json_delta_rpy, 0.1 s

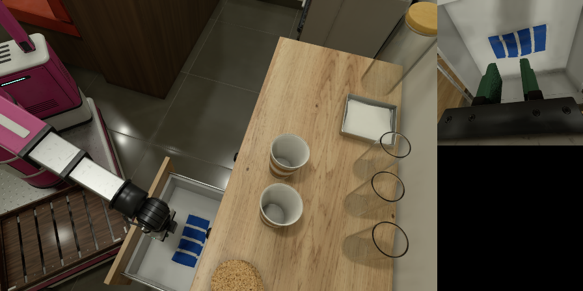R 517 423 566, 0 0 -100, -70 71 0, 30. Camera 743 506 1467, -42 20 -89, 43 90 0

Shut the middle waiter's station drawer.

{"arm": {"position": {"x": -13.3, "y": -10.6, "z": 8.9}}}
